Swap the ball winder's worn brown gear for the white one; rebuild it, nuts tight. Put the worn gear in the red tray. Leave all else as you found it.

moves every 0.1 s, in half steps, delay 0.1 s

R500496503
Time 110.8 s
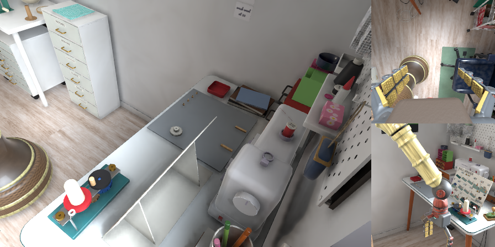C545 R269635341500600500450500413132e251490411

B501501500
B503502500
B507504500
B510506500
B513508500
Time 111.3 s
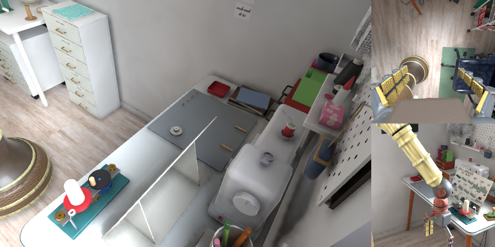C545 R272635341500600501450501413132e255490411

B517510501
B520512501
B523514500
B526516500
B529517501
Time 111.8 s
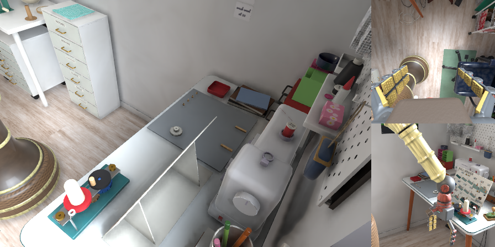C545 R286635342500600501450501413132e268490411

B531519501
B534521500
B536522500
B538523501
B540524501
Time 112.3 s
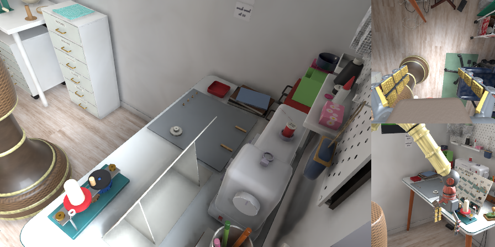C545 R308635342500600501450500413132e290490411

B542525501
B543526501
B544527501
B545527501
B545528501
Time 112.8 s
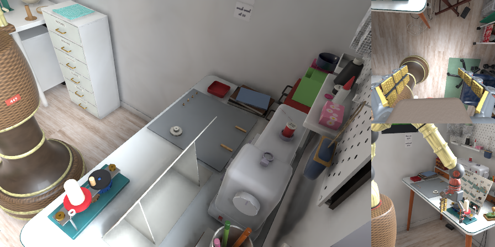C545 R336635343500600501451500413132e317490412

B546528501
B546528501
B546528501
B546528500
B545527500
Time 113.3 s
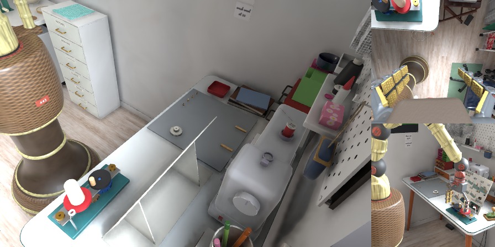C545 R365635344500600501451500413132e347490413

B544527501
B543527501
B542526501
B541524501
B539523501
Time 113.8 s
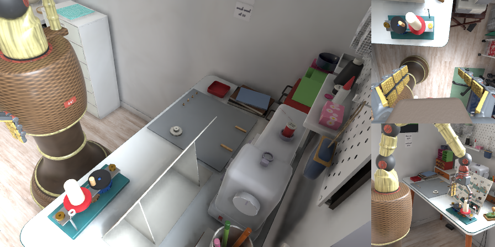C545 R393635345500600501451500413132e374490414

B536522501
B534521500
B532519500
B529518501
B526516501
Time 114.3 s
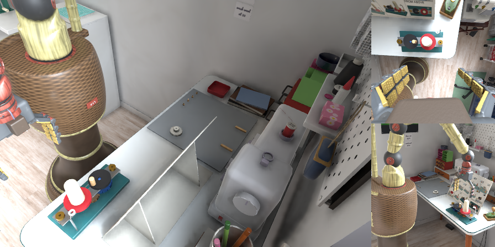C545 R414635346500600501451500413132e395490415

B524514500
B521512500
B517511500
B514509500
B511507500
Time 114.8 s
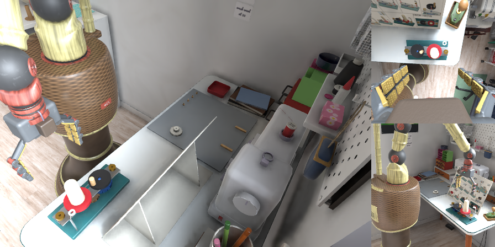C545 R427635346500600501451500413132e408490415

B508504500
B504502500
hold
hold
hold
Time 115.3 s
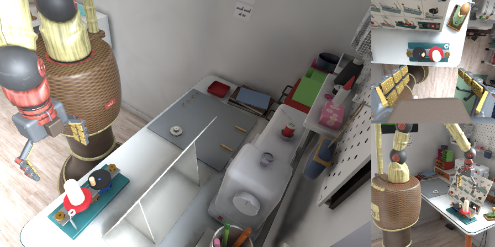C545 R429635346500600501451501413132e410490415

hold
hold
hold
hold
hold
R500498503500494500466
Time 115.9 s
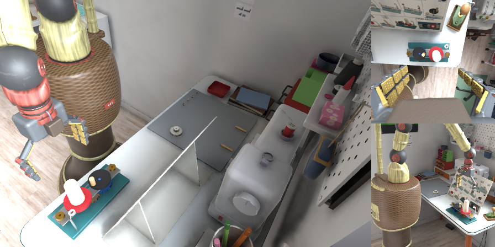C545 R429635346500600501451500413132e410490415

R501502502500488500500
R502506499500480500500
R500510497500472500500
R500510497500466500500
R502512499499464498500
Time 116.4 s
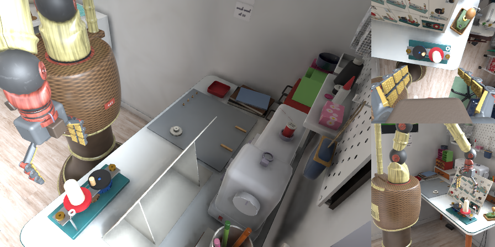C545 R430637345500600501468501405126e411492413

R503510497499464498500
R503512497500464500500
R502512496498462501500
R502514499498462501500
R502512499499464498500
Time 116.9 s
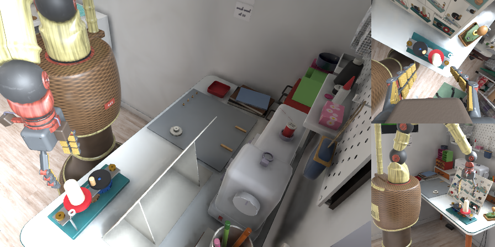C545 R430642344499600501503501400098e412494410

R502512499499464498500
R502510496500464500500
R502512496500464500500
R503512497500462500500
R502512499500462500500
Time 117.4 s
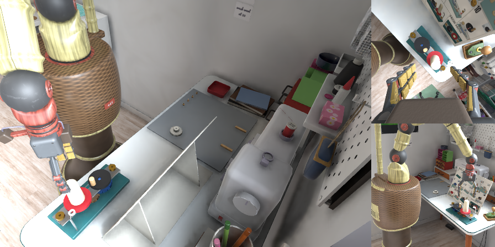C545 R431646342500600501537501407098e413497406

R503510497499464498500
R503512497499464498500
R500512497500464500500
R500512497500464500500
R502512496499464498500
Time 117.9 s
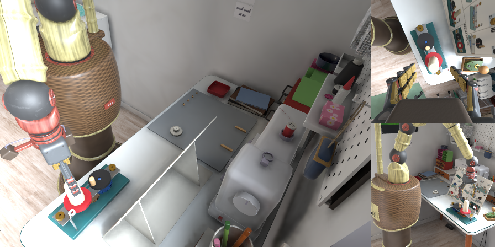C545 R432650341500600501567501426098e414500403

R503514497499464498500
R502528499498472501500
R500544500498480501500
R500542503
R500530503
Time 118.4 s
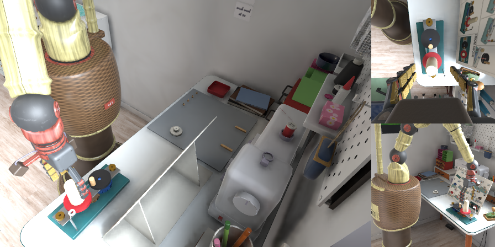C545 R432659340499600501584501446098e416506398

R500512503
hold
hold
hold
hold
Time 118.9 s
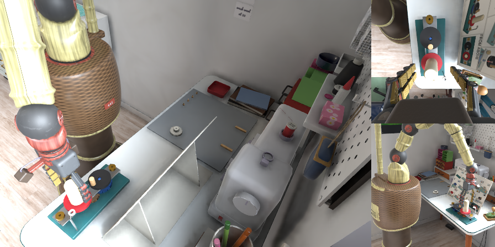C545 R433662340500600500584501446098e416507397

hold
R498496504
R498494504
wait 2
R500496503
hold
R497502503
R492512506
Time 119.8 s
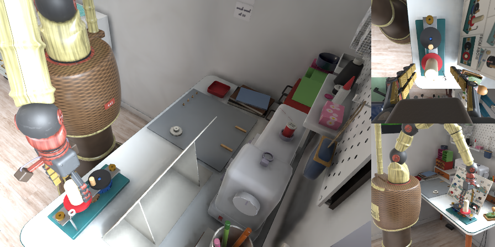C545 R432661340500600500584501446098e416507397

R491526508
R494540505
R497548503
R500548503500498500500
R501538502
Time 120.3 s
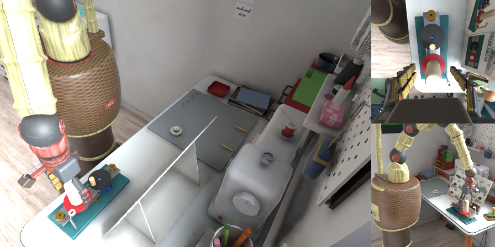C545 R431672341499600501584501446098e417514391

R500526503
R498514504
hold
hold
hold
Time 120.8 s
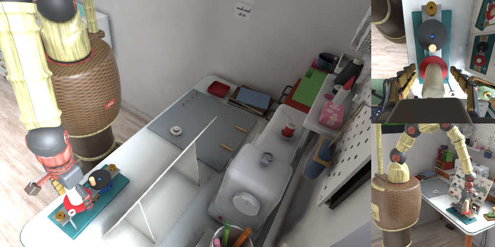C545 R431678341500600501585501447098e418517389

R498498501500500500472
hold
R500496503
hold
hold
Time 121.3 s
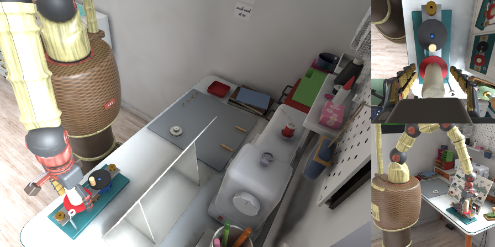C545 R431678341500600501585501447095e418517389

hold
hold
hold
hold
hold
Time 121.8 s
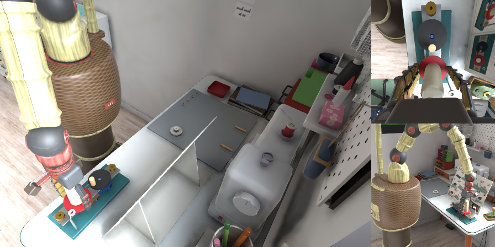C545 R431677340500600501585501447080e418517389

hold
hold
hold
hold
R500482503
R500466503
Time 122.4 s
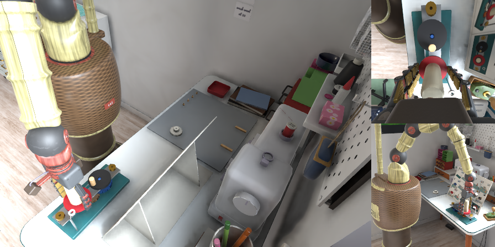C545 R431677341500600501585501447079e417516390

R497454503
R500448503
R503434503
R509430511
R531454540
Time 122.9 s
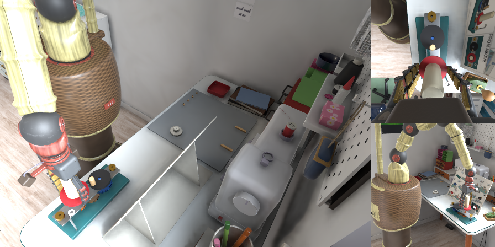C545 R432664341500600500585500447079e416506398

R555484569
R566504583
R569508583
R566510583
R565510584
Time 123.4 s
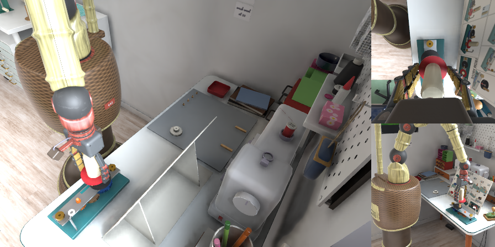C545 R447662359499600500585501447079e426502408

R565510584
R568510584
R568510584
R568510584
R568510584502502496500
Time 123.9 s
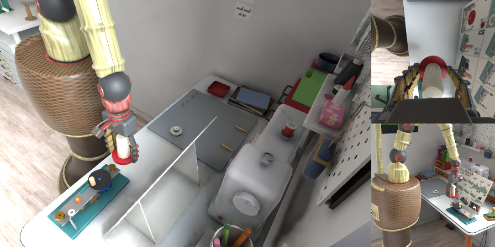C545 R465666382498600500585501447079e439502418

R568510584
R568510584
R566510583
R568510581
R568510581
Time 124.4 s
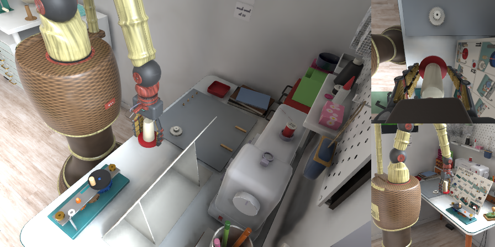C545 R484669404499600500584501446079e452504430

R566510583
R566510583
R566510583
R568510581
R568510581
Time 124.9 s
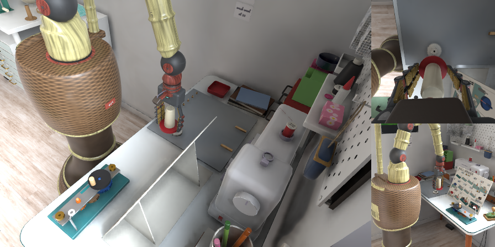C545 R502673426499600500584501446079e464509443

R568510581
R567514580
R561520577
R546538558
R529552535
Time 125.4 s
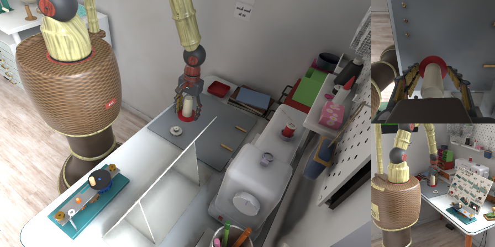C545 R520678448499600500584500446079e475517456

R513548515
R504532502
R499512498
R497502500
hold
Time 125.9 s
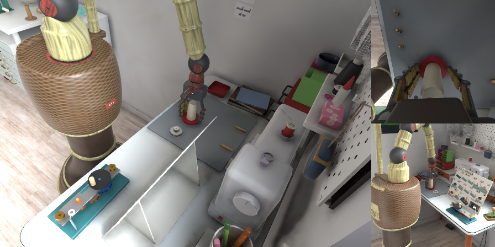C545 R523688451500600501584500446079e480523456

hold
R499496498
hold
R497496497
R496494495
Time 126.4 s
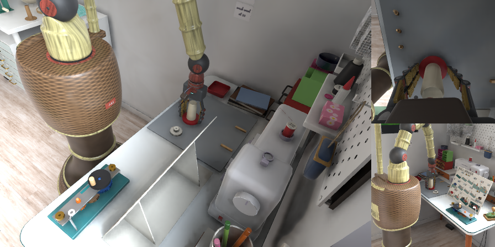C545 R523688451500600500584500446079e480523456

hold
hold
hold
R497498500
R497500500
R499502498
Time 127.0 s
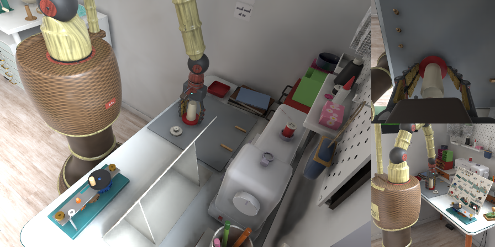C545 R522688450500600500584500446079e480523456

R499502498
R497502500
R497502500
R497502500
R497502500
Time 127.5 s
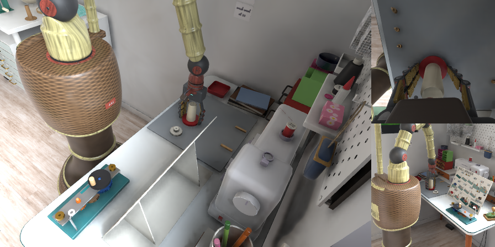C545 R523690450500600500584500446079e481525456

R497496500
hold
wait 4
R497496500500500500518
hold
hold
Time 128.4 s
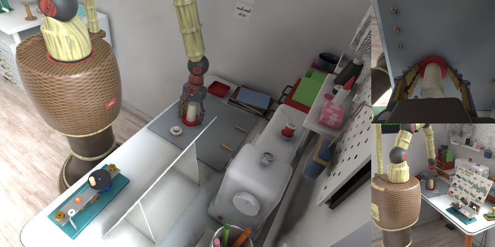C545 R522690450500600500584500446079e480524456

hold
hold
hold
hold
hold
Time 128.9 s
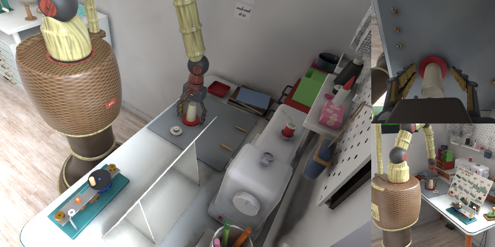C545 R523689450500600500584500446097e480524456

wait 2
R499482498
R497462497500500500492
R490440488
R477428475
R457438452
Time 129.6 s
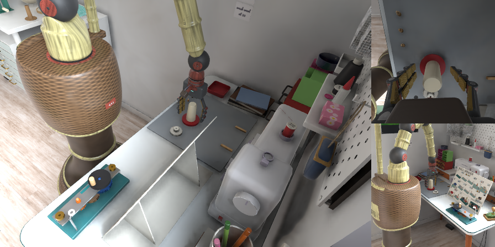C545 R521681449500600500584500446098e474515455

R439456433
R432472421
R431476420
R428478420
R428478420
